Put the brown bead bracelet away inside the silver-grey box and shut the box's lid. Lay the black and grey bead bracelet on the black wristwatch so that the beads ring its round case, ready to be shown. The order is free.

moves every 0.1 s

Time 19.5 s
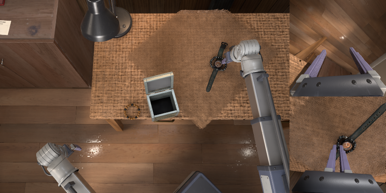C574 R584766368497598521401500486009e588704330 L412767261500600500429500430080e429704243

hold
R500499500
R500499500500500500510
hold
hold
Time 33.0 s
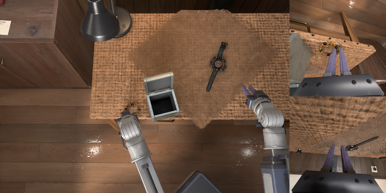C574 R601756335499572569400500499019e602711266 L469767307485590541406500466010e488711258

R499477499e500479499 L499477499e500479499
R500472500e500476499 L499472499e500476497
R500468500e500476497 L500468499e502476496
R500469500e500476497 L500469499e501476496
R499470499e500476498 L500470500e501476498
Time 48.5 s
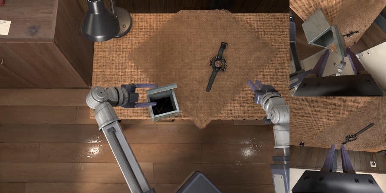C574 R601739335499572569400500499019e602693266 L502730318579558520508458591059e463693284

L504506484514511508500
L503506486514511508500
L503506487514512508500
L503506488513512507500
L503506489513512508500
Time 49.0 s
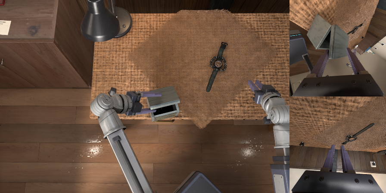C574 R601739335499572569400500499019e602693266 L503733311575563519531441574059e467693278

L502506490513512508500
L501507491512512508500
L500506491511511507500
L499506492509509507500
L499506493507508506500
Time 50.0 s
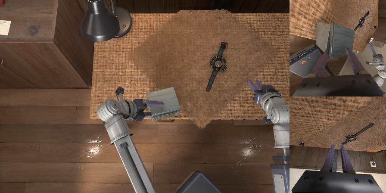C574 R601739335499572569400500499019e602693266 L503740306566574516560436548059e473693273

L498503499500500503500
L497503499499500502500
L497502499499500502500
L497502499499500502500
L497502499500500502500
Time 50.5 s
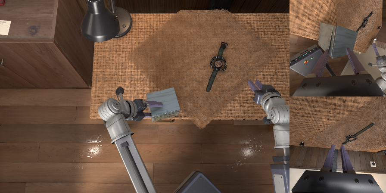C574 R601739335499572569400500499019e602693266 L502742306563576515562439549059e473693274

L497501498500500502500
L496501498
L495500498
L495499499
L494498498
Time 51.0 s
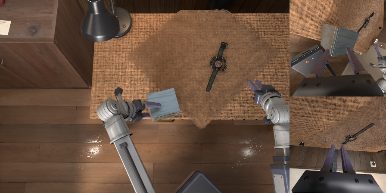C574 R601739335499572569400500499019e602693266 L500742305562577515563440549059e472693273

L492497497500500499500
L489495497501500497500
L488494497501500496500
L491495498
hold
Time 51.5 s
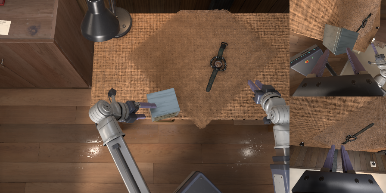C574 R601739335499572569400500499019e602693266 L495740304565575516561437549059e467693272

hold
L500499499
hold
hold
hold
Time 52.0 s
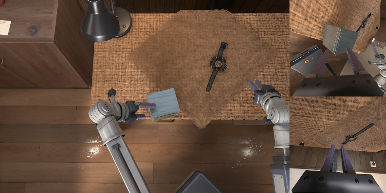C574 R601739335499572569400500499019e602693266 L495740304565575516560437549059e467693272

hold
hold
R499496499 L500496499
R499490499e500491500 L500490499e500491500
R500481499e500483500 L500482499e500483500
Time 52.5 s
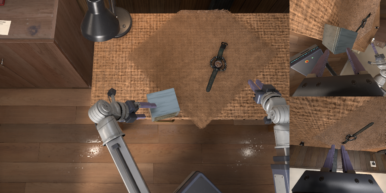C574 R601737335499572569400500499019e602692266 L495738304565575516560437549059e467692272

R500474500e500478499 L500474499e499478500
R500470500e500476498 L500470499e498476500
R500469499e500476497 L500470500e497476500
R500472499e500476499 L500473500e499476500
R500479499e500478502 L500479499e502478500
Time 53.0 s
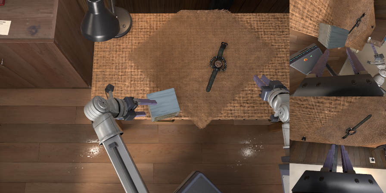C574 R601724335499571570400500499019e602680266 L496725304565574516560437549059e466680272

L500489499
hold
hold
hold
hold
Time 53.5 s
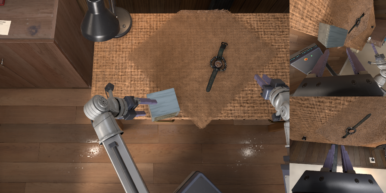C574 R601722335499572569400500499019e602677266 L496724304565575516561437549059e467677272

hold
hold
hold
hold
hold
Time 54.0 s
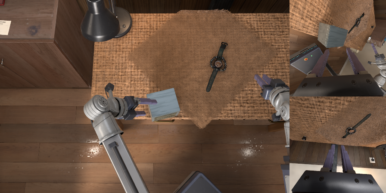C574 R601722335499572569400500499019e602677266 L496724304565575516560437549059e467677272

hold
hold
hold
hold
hold
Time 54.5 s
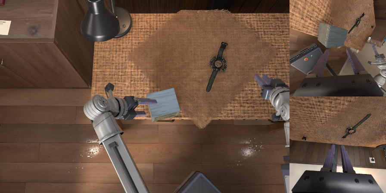C574 R601722335499572569400500499019e602677266 L496724304565575516560437549059e467677272

hold
hold
hold
hold
hold
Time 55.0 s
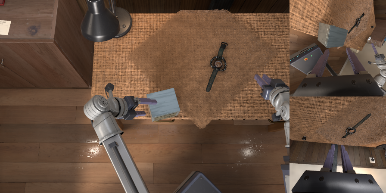C574 R601722335499572569400500499019e602677266 L496724304565575516560437549059e467677272

done
